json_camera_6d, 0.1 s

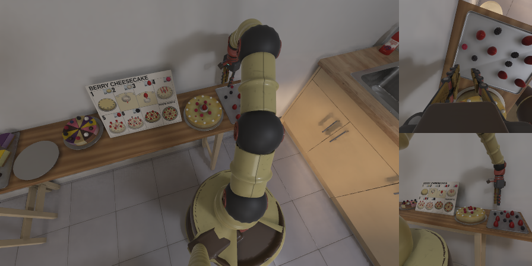R 173 -317 1058, -2 44 90, 61 72 -34, 31. Base. Camera 865, 0 -49 -87
{"arm": {"position": [0.173, -0.317, 1.058], "rotation": [0.793, -0.538, 0.286, 0.609, 0.716, -0.341], "gripper": 0.031}, "base": [0.000, 0.000, 0.000]}

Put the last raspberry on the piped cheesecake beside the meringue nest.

{"arm": {"position": [0.207, -0.335, 1.092], "rotation": [0.847, -0.473, 0.244, 0.531, 0.774, -0.344], "gripper": 0.031}, "base": [0.000, 0.000, 0.000]}
